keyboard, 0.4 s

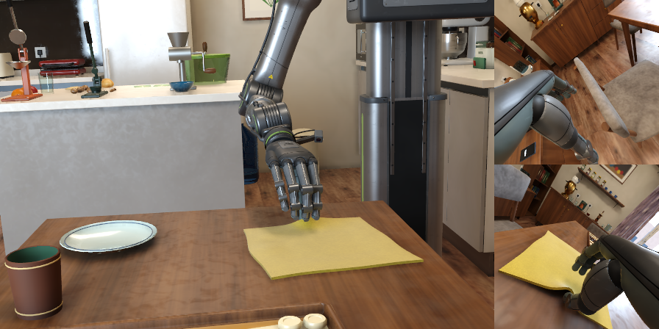R 101 332 1099, 7 92 -39, 18 -40 -90, 47, tips 18 22 148, 25 86 149, 5 86 149, -15 87 145, -33 91 130. L 749 171 915, 0 100 0, -5 0 100, 114, tips 18 13 147, 25 -124 148, 5 -124 149, -15 -125 145, -33 -123 122. Camera 368, -1 21 98, 100 4 0

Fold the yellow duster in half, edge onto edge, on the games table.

R> a1 f1 w3 k2 x13 thumb 0 5 0 index 0 -6 0 middle 0 -6 0 ring 0 -6 0 little 0 -5 0
